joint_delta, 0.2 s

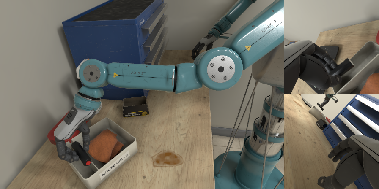R joints 65 49 -108 101 3 4 56, 405 -94 62, 16 36 -92, 36 85 39, 51, tips 15 14 124, 21 79 125, 4 79 125. L joints 38 40 6 50 -4 -74 49, 454 688 110, -8 4 -100, -24 -97 -2, 17, tips 15 -30 124, 21 -61 125, 4 -62 125. Torso joints 466. Base. Camera 95 837 512, 51 -64 -57, -82 -57 -9

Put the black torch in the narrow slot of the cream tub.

R500500500500500501500500t500499500i500500501m500500500 L613479452337435553551485t502484496i499511496m500505498 B500500500
